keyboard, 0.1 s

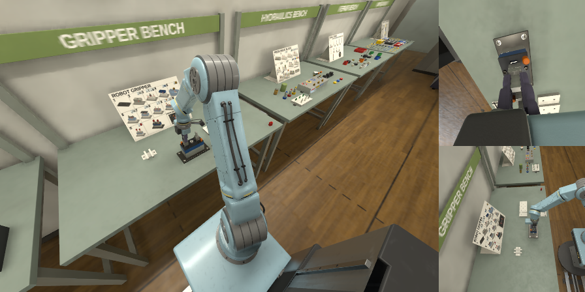R -179 537 550, -9 99 -6, -61 0 80, 13. Base. Camera 666, 0 73 68, 100 0 0

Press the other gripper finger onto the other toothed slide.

> f1 x13
